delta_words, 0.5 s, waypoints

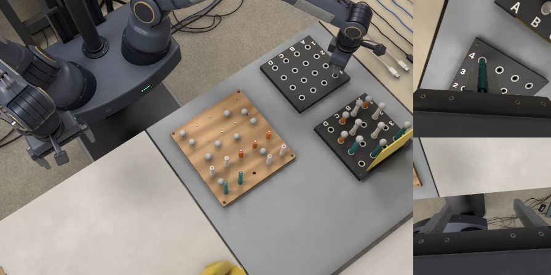R -381 1003 411, 0 100 0, -83 0 -56, 110. L 339 1200 748, 0 100 0, -50 0 -86, 11. Base. Camera 2063, -4 92 40, 100 5 0

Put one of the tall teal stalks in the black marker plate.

R right 0 tipaway 0 L down 13 near 1 tipaway 0 open 21 B500500500
